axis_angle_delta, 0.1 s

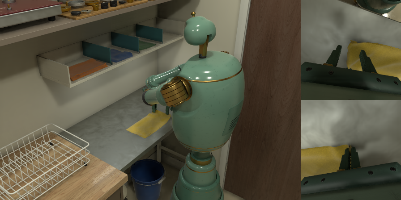R 452 -156 880, -9 3 -100, 10 -99 -3, 4. L 343 -177 904, 10 0 -99, -5 100 0, 50. Base. Camera -608 1253 1919, 54 -69 -48, -79 -61 -1

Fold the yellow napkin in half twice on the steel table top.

right position: 0.0 0.0 0.0; gripper: 0.2
left position: -0.1 0.1 -0.5; rotation: 0.94 -0.33 -0.05 0.4
base: 0.0 0.0 0.0
